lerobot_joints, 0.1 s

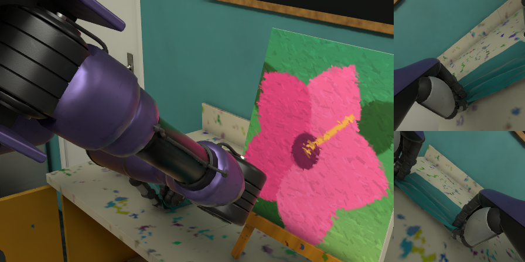R joints 51 -3 -94 97 1 -100 94, 580 187 36, 21 0 -98, 98 -1 21, 3, tips 26 67 217, 37 97 219, 7 97 218, -22 101 213, -49 102 191. L joints -10 42 -6 124 17 -57 30, 632 467 38, 21 -1 -98, -98 2 -21, 8, tips 26 -61 217, 36 -93 221, 7 -98 219, -22 -100 214, -49 -101 191. Torso joints 675. Camera -276 -1143 824, 56 75 -36, 80 -60 -2
{"right_j1.pos": 51.0, "right_j2.pos": -2.6, "right_j3.pos": -93.6, "right_j4.pos": 97.4, "right_j5.pos": 1.2, "right_j6.pos": -100.5, "right_j7.pos": 94.2, "right_grip.pos": 2, "right_thumb_x.pos": 26.3, "right_thumb_y.pos": 67.3, "right_thumb_z.pos": 216.7, "right_index_x.pos": 36.6, "right_index_y.pos": 97.1, "right_index_z.pos": 219.4, "right_middle_x.pos": 6.9, "right_middle_y.pos": 96.6, "right_middle_z.pos": 218.4, "right_ring_x.pos": -22.3, "right_ring_y.pos": 100.7, "right_ring_z.pos": 213.0, "right_little_x.pos": -49.2, "right_little_y.pos": 102.5, "right_little_z.pos": 191.5, "left_j1.pos": -10.4, "left_j2.pos": 41.7, "left_j3.pos": -6.2, "left_j4.pos": 124.4, "left_j5.pos": 17.0, "left_j6.pos": -57.2, "left_j7.pos": 30.3, "left_grip.pos": 5, "left_thumb_x.pos": 26.4, "left_thumb_y.pos": -61.5, "left_thumb_z.pos": 216.7, "left_index_x.pos": 36.4, "left_index_y.pos": -93.1, "left_index_z.pos": 220.7, "left_middle_x.pos": 6.8, "left_middle_y.pos": -98.2, "left_middle_z.pos": 219.4, "left_ring_x.pos": -21.9, "left_ring_y.pos": -99.9, "left_ring_z.pos": 213.6, "left_little_x.pos": -49.0, "left_little_y.pos": -101.3, "left_little_z.pos": 191.5, "t1.pos": 674.8}

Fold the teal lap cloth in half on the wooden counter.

{"right_j1.pos": 51.0, "right_j2.pos": -2.6, "right_j3.pos": -93.5, "right_j4.pos": 97.3, "right_j5.pos": 1.3, "right_j6.pos": -100.5, "right_j7.pos": 94.2, "right_grip.pos": 24, "right_thumb_x.pos": 26.1, "right_thumb_y.pos": 47.6, "right_thumb_z.pos": 217.9, "right_index_x.pos": 36.9, "right_index_y.pos": 115.2, "right_index_z.pos": 219.6, "right_middle_x.pos": 7.1, "right_middle_y.pos": 115.4, "right_middle_z.pos": 219.3, "right_ring_x.pos": -21.8, "right_ring_y.pos": 114.7, "right_ring_z.pos": 212.5, "right_little_x.pos": -48.0, "right_little_y.pos": 117.1, "right_little_z.pos": 191.5, "left_j1.pos": -10.3, "left_j2.pos": 41.7, "left_j3.pos": -6.2, "left_j4.pos": 124.4, "left_j5.pos": 17.0, "left_j6.pos": -57.3, "left_j7.pos": 30.3, "left_grip.pos": 25, "left_thumb_x.pos": 26.3, "left_thumb_y.pos": -47.4, "left_thumb_z.pos": 217.8, "left_index_x.pos": 37.2, "left_index_y.pos": -116.4, "left_index_z.pos": 219.9, "left_middle_x.pos": 6.8, "left_middle_y.pos": -114.1, "left_middle_z.pos": 219.3, "left_ring_x.pos": -21.4, "left_ring_y.pos": -114.4, "left_ring_z.pos": 212.6, "left_little_x.pos": -48.6, "left_little_y.pos": -119.2, "left_little_z.pos": 191.4, "t1.pos": 674.8}
